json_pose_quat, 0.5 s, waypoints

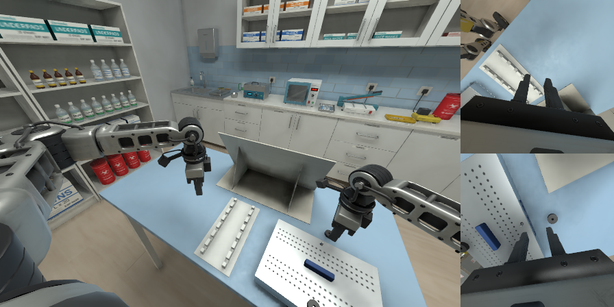R 494 -124 87, 0 0 -100, 97 -24 -1, 37. L 400 302 157, 0 0 -100, 82 57 0, 29. Base. Camera 119 40 538, 74 38 -55, 46 -89 0
{"right": {"position": [0.494, -0.124, 0.087], "rotation": [0.002, -0.786, -0.618, 0.001], "gripper": 0.037}, "left": {"position": [0.400, 0.302, 0.157], "rotation": [0.001, -0.463, -0.886, 0.000], "gripper": 0.029}, "base": [0.000, 0.000, 0.000]}

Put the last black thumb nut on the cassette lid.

{"right": {"position": [0.533, -0.131, 0.056], "rotation": [0.000, -0.658, -0.753, 0.002]}}
